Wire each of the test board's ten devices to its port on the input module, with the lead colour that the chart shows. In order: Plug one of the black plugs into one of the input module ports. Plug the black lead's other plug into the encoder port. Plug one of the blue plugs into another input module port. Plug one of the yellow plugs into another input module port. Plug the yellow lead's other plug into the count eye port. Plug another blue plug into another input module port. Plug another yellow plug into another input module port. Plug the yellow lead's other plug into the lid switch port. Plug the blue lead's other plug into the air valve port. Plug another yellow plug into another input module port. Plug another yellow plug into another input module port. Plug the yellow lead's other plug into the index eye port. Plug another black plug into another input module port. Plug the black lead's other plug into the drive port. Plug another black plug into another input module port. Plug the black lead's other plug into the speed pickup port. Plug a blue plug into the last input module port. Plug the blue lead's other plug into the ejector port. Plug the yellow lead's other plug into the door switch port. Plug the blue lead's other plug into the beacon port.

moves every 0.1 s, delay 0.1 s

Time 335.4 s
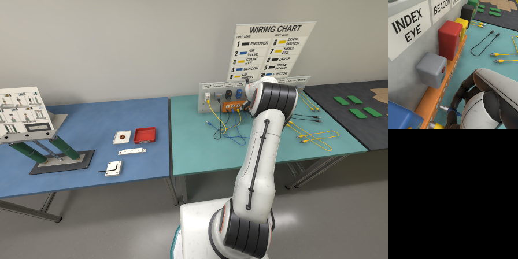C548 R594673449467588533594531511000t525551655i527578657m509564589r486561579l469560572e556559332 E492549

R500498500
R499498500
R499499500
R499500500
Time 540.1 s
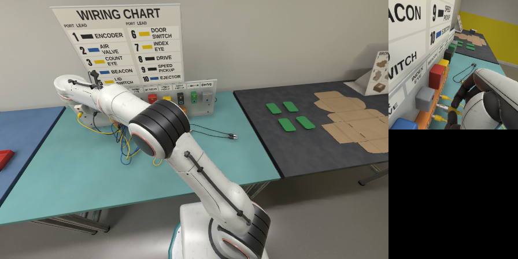C549 R431628385498593538600500505000t524551654i526579656m509564589r485561579l469560572e484558298 E492549

R500499502
R501499502
R501499501
hold
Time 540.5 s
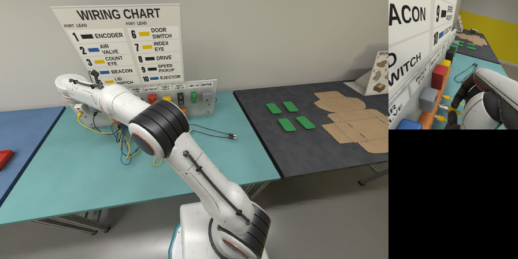C549 R430629387498592538600500506000t524551654i526579656m509564589r485561579l469560572e484558299 E492549

hold
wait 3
R502498499
hold
hold
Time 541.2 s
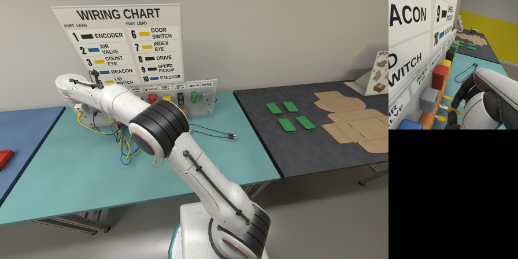C549 R430628387498592538600500506000t524551654i526579656m509564589r485561579l469560572e484558299 E492549

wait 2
R501498500500499500500
R501496501500498500500
R502496502
R502498502500499500500
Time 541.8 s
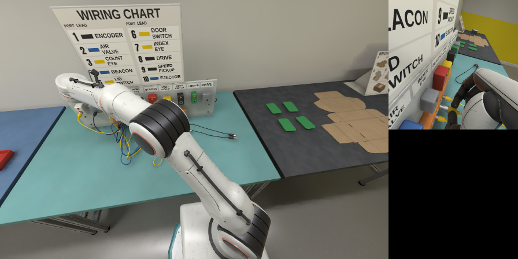C549 R431627387497592538600500507000t524551654i526579656m509564589r485561579l469560572e485558299 E492549

R501499501
R500499500
R501499500
R501499501
